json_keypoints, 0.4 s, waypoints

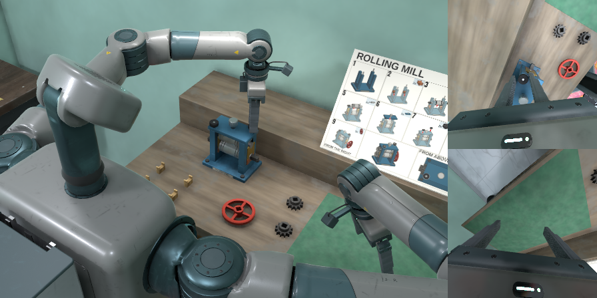R 506 -405 118, 25 -23 -94, 67 74 0, 120. L 717 52 166, 0 0 -100, -84 -54 0, 37. Base. Camera -285 -490 1008, 65 42 -64, 55 -84 1
{"right": {"points": [475.8, -377.9, 230.8, 458.7, -456.9, 117.8, 553.3, -353.5, 118.0]}, "left": {"points": [716.3, 51.9, 286.0, 692.6, 36.5, 166.0, 740.5, 67.6, 166.1]}, "base": [0.0, 0.0, 0.000]}

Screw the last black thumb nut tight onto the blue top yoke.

{"right": {"points": [475.7, -377.8, 230.8, 458.6, -456.9, 117.9, 553.1, -353.5, 118.0]}, "left": {"points": [716.1, 50.9, 285.7, 717.7, 23.5, 165.4, 715.1, 80.5, 166.0]}, "base": [-0.1, 0.0, 0.000]}
